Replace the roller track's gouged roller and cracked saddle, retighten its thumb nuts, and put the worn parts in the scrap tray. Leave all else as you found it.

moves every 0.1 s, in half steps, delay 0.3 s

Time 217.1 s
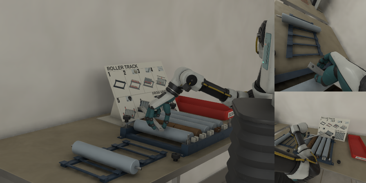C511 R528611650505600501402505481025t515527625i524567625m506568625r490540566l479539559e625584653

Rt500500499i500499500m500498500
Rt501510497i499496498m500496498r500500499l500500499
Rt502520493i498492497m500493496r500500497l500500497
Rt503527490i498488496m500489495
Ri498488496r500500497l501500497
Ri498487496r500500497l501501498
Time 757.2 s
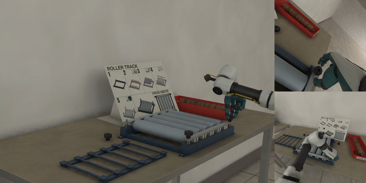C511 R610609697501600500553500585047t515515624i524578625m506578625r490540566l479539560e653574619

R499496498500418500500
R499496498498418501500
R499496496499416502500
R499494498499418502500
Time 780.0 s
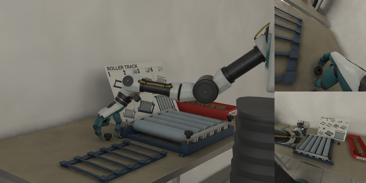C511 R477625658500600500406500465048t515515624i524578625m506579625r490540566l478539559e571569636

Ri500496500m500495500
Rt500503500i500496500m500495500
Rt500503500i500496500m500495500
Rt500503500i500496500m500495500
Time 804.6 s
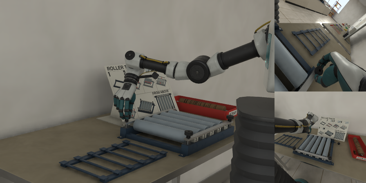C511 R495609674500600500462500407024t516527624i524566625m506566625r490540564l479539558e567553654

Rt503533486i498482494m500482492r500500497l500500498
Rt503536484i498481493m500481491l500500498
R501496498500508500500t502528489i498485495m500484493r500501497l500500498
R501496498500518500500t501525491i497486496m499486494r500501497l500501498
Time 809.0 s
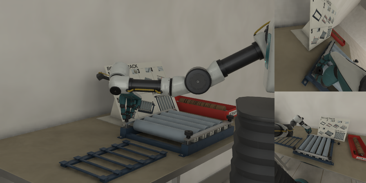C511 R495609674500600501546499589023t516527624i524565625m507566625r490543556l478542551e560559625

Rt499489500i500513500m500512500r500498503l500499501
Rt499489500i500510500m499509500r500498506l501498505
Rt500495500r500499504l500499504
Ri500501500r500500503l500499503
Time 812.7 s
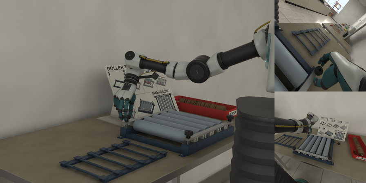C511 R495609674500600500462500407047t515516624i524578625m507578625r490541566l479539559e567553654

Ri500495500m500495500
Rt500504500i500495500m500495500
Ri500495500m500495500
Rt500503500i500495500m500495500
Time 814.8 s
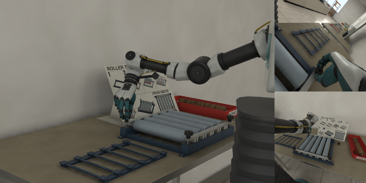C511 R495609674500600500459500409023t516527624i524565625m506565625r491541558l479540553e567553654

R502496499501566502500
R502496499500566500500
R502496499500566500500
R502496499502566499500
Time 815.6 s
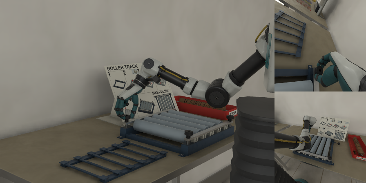C511 R495609674500600500407500464022t516527624i524565625m506566626r490542556l478542551e586575651

R502496499502564499500t502538483i496479492m499479490
R504496499502564499500
R504496499502566499500
R504496501502566499500
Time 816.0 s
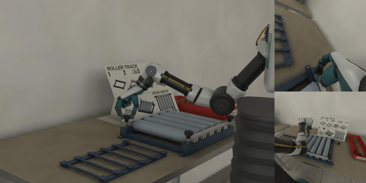C511 R495609674500600500400500507022t516527624i524565625m505566625r490542556l478542551e589581644

R504496501502566499500
R504496501501566498500
R504496501501566498500
R506496500499566498500
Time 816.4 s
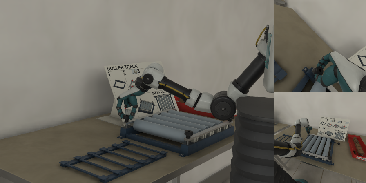C511 R495609673499600500412500548022t516528624i523565625m505565625r490543556l478542551e588584634

R506496500500564500500
R506496500501564498500
R506496498501566498500t501538483
R506496498501566498500
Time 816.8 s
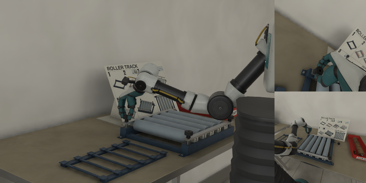C511 R495609674499600499440500580022t516527624i523565625m505565625r490543556l478542551e583582627

R506496498499566498500
R508496498499566498500
R508496498499566498500
R508496498499566498500t500538483
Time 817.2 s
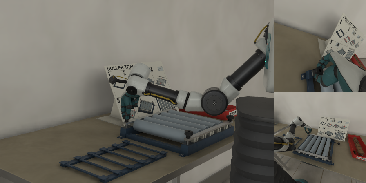C511 R495609674499600500478499598022t516527624i523565625m505565625r490543556l478542551e577578623

R508496498499566498500
R507496496499556498500
R509496495499544496500
R509496495497526497500
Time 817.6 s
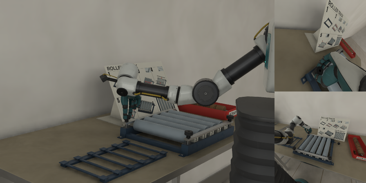C511 R495609674499600501521500598022t516527624i522565625m505565625r490543556l478542551e568569623

R509496495498512499500
hold
hold
Rt499533486i499482493m501482492
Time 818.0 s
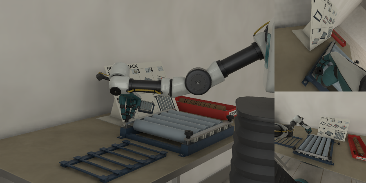C511 R495609674500600501545500589022t515527624i522564625m505565625r490543556l478542551e561560625

Rt499515496i500492498m501492497
Rt500499500i499501500m499500500
Rt500498500i499503500m499503500
Rt500497500i499505500m499505500
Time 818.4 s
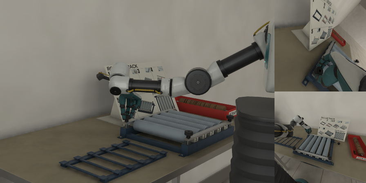C511 R495609674499600501546500589023t515527624i524564625m506565625r490543556l478542551e561560625

Rt499490500i499513500m500513500r500500503l500500502
Rt499489500i500511500m501510500r500499504l500499503
Rt499493500r500498507l501498506
Rt500499500
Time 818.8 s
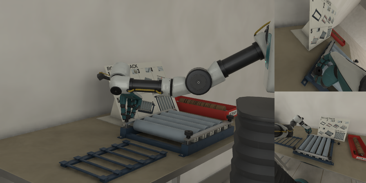C511 R496609674500600501546500589031t516522624i523569625m505569626r490543556l478542551e561560625

Rt500502500i501500500r500500504l500500503
Rr500500502l500500502
R501496498500488500500r500500502l500500502
R501498498500470500500
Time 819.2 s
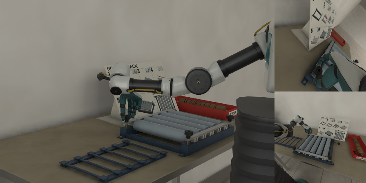C511 R496609674500600500545500589048t515514624i523578625m506578626r490541563l479540557e561559625

R501498498500446500500r500500501
R503496497500426500500r500499501l500499501
R503496497500414500500
R503496497500412500500
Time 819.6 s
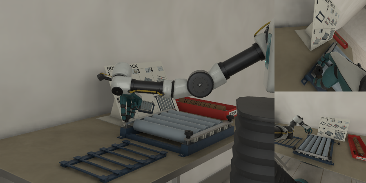C511 R495609674500600500534500594047t515516624i524578625m506578626r490541565l479540559e562562624

R501498498500412500500
R501496498501410502500
R502496499502412501500
R502496499501412502500
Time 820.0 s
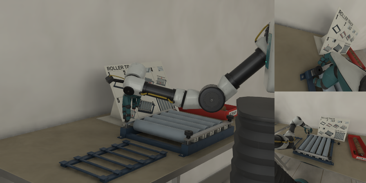C511 R496609674500600499480501598047t515516624i524578625m506578626r490540566l479539560e574575623

R502496499500410500500
R501496498500412500500
R501496498500412500500
R501496498500412500500
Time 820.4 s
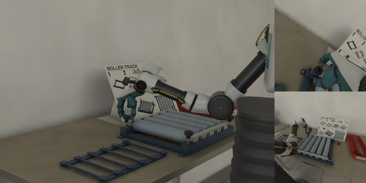C511 R496609674500600500429500571047t515516624i524578625m506578626r490540566l479539560e584582627

R501496498498410501500
R501496498498410501500
R502498499498410501500
R502496499498412501500
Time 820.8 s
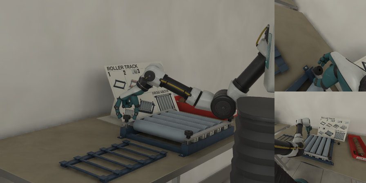C511 R495609674500600501402500520047t515516624i524578625m506578626r490540566l479539560e589583638

R502496499498410501500
R501496498499410498500
R501496498499414498500
R501494498500420500500
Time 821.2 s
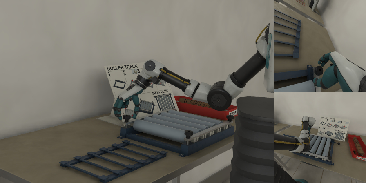C511 R495609674500600500407500463047t515516624i524578625m506578626r490540566l479539560e588577649

R503494497498428501500
R503496497500440500500
R503496497500460500500
R503494497500480500500
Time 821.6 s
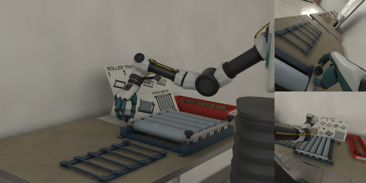C511 R495609674500600500441500419047t515516624i524578625m506578626r490540566l479539560e576565654

R503494497
hold
hold
Rt500505500i500495500m500495500
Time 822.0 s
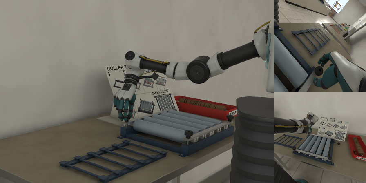C511 R495609674500600500462500407047t515516624i524578625m506578626r490540566l479539560e567553654

hold
Rt500505500i500495500m500495500
R503496497t500504500i500495500m500495500
Rt500504500i500495500m500495500
Rt500504500i500495500m500495500
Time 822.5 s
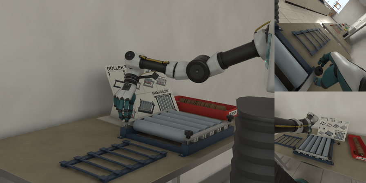C511 R495609674500600500462500408040t515519624i524574625m506574626r490540566l479539560e566552654

Rt500505500i500495500m500495500
Rt500505500i500495500m500495500
Rt500501500i500499500m500499500
Rt501516496i499492498m500493497r500501499l500501498
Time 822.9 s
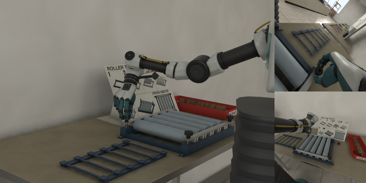C511 R495609674500600500462500408030t515523625i524568625m506568626r490540566l479539560e567552654

Rt503531489i498485495m500485493r500500497l501500497
Rt505541481i497479492m499480490l501500497
Rt505539482r500500497l501500497
Rt506540481i496478492m499479490r500500497
R503494495500506500500t505539482r500500497l500500498
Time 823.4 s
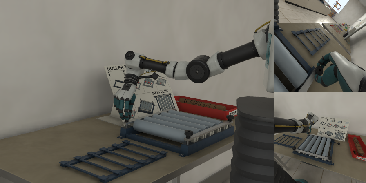C511 R495609674500600500462500408024t515527624i524566626m506566625r490540565l479539558e566552654

R501494496500518500500r500500497l500500498
R501496498502534499500
R503496497502550501500m502480491r500501497l500501498
R503496497501560502500
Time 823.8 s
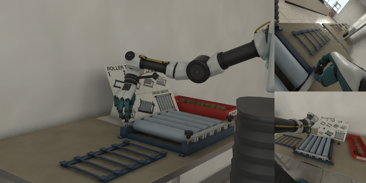C511 R495609674500600500461500408022t515528624i524565625m503565625r490540561l479539555e567553654

R503496497501564502500
R501496498500564500500r500501499l500501499
R503496497500566500500
R503496497500566500500
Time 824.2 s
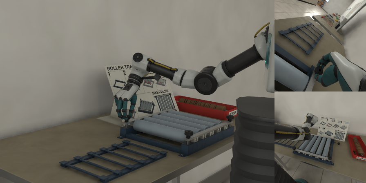C511 R495609674500600500436500423022t515528624i524565625m505565625r490541558l479540553e576565654

R501496498500566500500r499501499l500501499
R501496498500566500500
R501496498500566500500
R501496498502566499500
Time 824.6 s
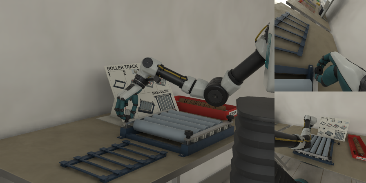C511 R495609674500600500410500456022t515528624i524565625m506565625r490541557l479541552e586575652

R501496498502566499500
R501496498502566499500
R501496498500564500500
R501496498500564500500
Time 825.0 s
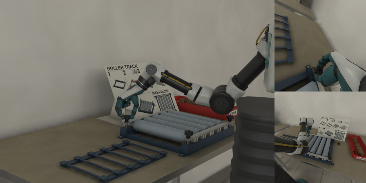C511 R495609674500600500400500498022t515528624i524565625m506565625r490542556l478542551e590581644

R501496498500564500500
R501496498502564499500
R504496499501566498500
R504496499501566498500
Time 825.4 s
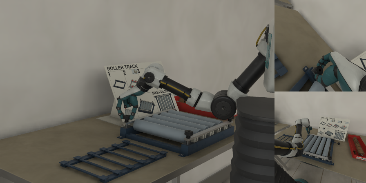C511 R495609674500600500408500540022t515528624i524565625m506565625r490542556l478542551e588584635

R504496499500566500500
R503496497500564500500
R503496497500566500500
R501496498499564498500
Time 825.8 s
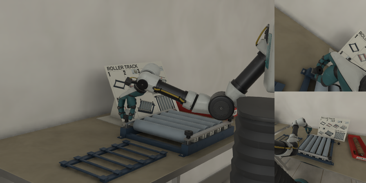C511 R495609674500600500433500575022t516528624i524565626m506565625r490542556l478542551e584582627

R503496497500566500500
R504496499500564500500
R504496499502566499500
R502496499499564498500
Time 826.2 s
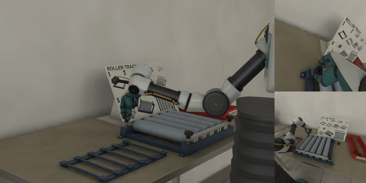C511 R495609674500600500471500596022t516528624i524565626m506565625r490542556l478542551e577578623

R502496499500564500500
R504496499500558500500
R504496499500548500500
R504496499500532500500
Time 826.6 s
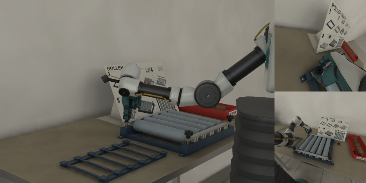C511 R495609674500600500513500599022t516528624i524565625m506565625r490542556l478542551e569570623

hold
hold
Rt502540481m499481491r500501499
hold
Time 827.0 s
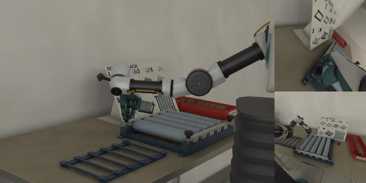C511 R495609674500600500544500590022t516527624i524565625m506564625r490542556l478542551e561560625

Rt501531487i497484494m500485493
Rt500511497i499494498m501495498r500499500
Rt501499500i500501500m501501500
Rt500498500i500504500m500503500
Rt500496500i500505500m500505500
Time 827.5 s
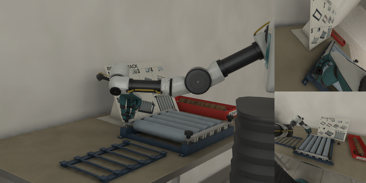C511 R495609674500600501546500589022t516527624i524565625m505564625r490543556l478542551e561559625

Rt499489500i500514500m500514500r500498503l500498504
Rt499489499i500510500m501511500r500499506l500499503
Rt499494500r500499505l501498506
R501496496500500500500t499500500l500500503
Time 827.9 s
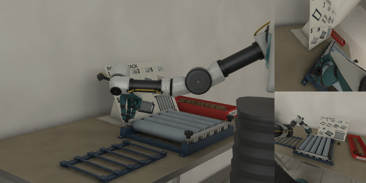C511 R496609674500600500546500589032t516522625i524570625m506568625r490542556l478542551e561559625

Rr500500502l500500503
R501496498500498500500i500499500r500500502l500500502
R501496498500484500500t500501500r500500502
R501496498500466500500r500500502
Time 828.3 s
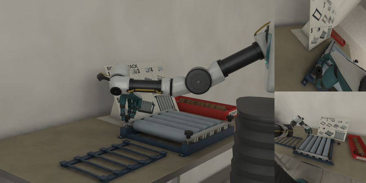C511 R496609674500600500546500589048t515514624i524578625m506578625r490540562l478540557e561559625

R501498498500442500500r500500502l501500501
R501496498500424500500r500500502
R503498497500414500500
R503496497500412500500l500499501
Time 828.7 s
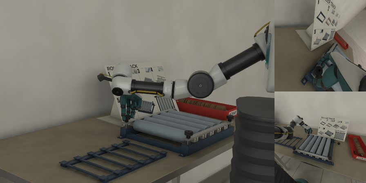C511 R495609674500600500533500595047t515515625i524578625m506578625r490540564l478540558e563563624

R503496497500410500500
R501496498501410502500
R502496499501412502500
R501496498500412500500
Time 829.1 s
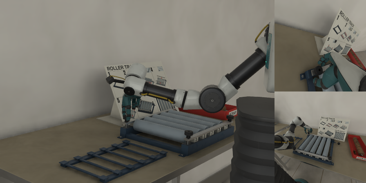C511 R496609674501600500478501597047t515516625i524577625m507578625r490540566l479539560e574575623

R502496499500410500500
R501496498500410500500
R501498498500412500500
R501496498500412500500
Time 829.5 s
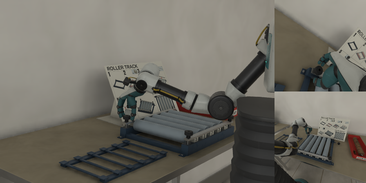C511 R496609674501600500427501569047t515516625i524577625m507578625r490540566l479539560e584582627

R502496499498412501500
R502496499498412501500
R502496499498412501500
R501496498498412501500
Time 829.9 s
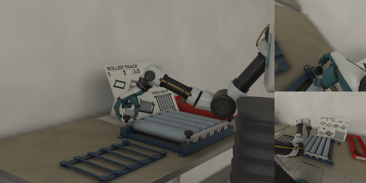C511 R495609674501600501401501517047t515516625i524577625m507578625r490540566l479539560e589583638

R501496498498410501500
R501496498498410499500
R502496499500416500500
R502494499500420500500
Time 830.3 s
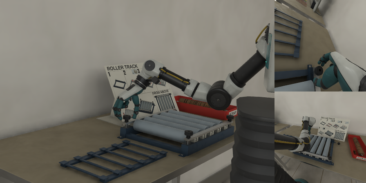C511 R495609674500600501408500460047t515516625i524577625m507578625r490540566l479539560e587577650

R503496497500430500500
R503494497500442500500
R503494497500464500500
R503494497500484500500
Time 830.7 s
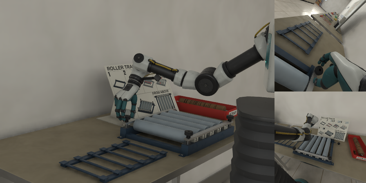C511 R495610674500600500443500418047t515516625i524577625m507578625r490540566l479539560e576564654

hold
hold
hold
Rt500505500i500495500m500495500
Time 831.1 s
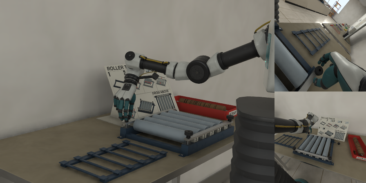C511 R495609674500600500462500407047t515516625i524577625m507578625r490540566l479539560e567553654

hold
Rt500505500i500495500m500495500
Rt500504500i500495500m500495500
Rt500504500i500495500m500495500
Rt500504500i500495500m500495500
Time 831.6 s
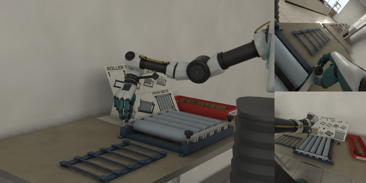C511 R495609674500600500462500408039t515520625i524573625m506574625r490540566l479539560e567553654

Rt500505500i500495500m500495500
Rt500505500i500495500m500498500
Rt500505500i499500500m500500499
Rt501511497i499494498m500494498r500500499l500500499
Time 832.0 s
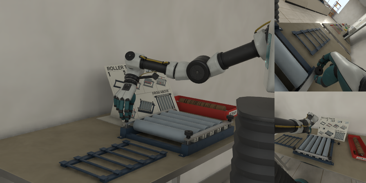C511 R495609674500600500462500408029t515524625i524568626m506568626r490540566l479539560e567553654

Rt502526491i498486496m499486495r500500497l501500497
Rt504538482i497479492m499479491
Rt504538482i497479492r500500497l501501497
Rt505539482i496478492m499479491r500500497l501500497
hold
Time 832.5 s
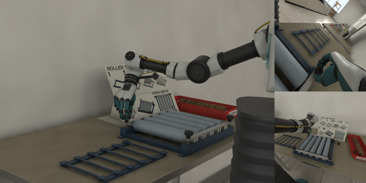C511 R495610674500600500462500408024t515528624i524566625m506567625r490540565l479539559e567553654

Rr500500497l500500498
Rl500500498
Rr500501497l500500498
hold
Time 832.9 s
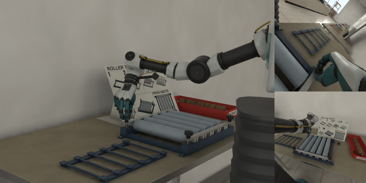C511 R495610674500600500462500408022t515528624i523565625m505566625r490540561l480539555e567553654

Rt504539481r500501498l500501499
R499494498
hold
Ri498477491r500501499l500501499
hold
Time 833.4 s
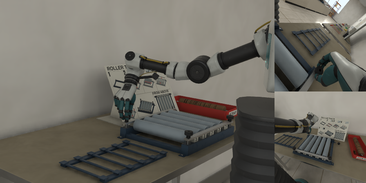C511 R495610674500600500462500407022t515528624i523565625m505566625r490541558l479539552e567553654

hold
R501496496500512500500t503539482r499501499l500501499
R501496498500526500500
R503496497500546500500
